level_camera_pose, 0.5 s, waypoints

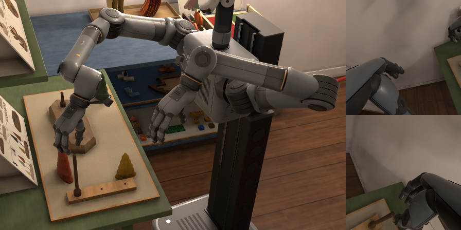R -268 1047 1231, 1 100 0, -62 1 -79, 31, tips 16 23 124, 26 71 125, 6 70 125, -13 40 67. L 31 880 1131, 0 100 0, 72 0 69, 96, tips 17 13 122, 29 -106 123, 6 -107 125, -18 -107 121. Camera 1297, 3 59 80, 100 -5 0
R433762558501600500438501421031t500500500i500500500m500500500r500500500 L508720533500600500572500569096t500500500i500500500m500500500r500500500

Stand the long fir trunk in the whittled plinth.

R433763557501600500438500421031i501501500 L508720533500600500573500568096
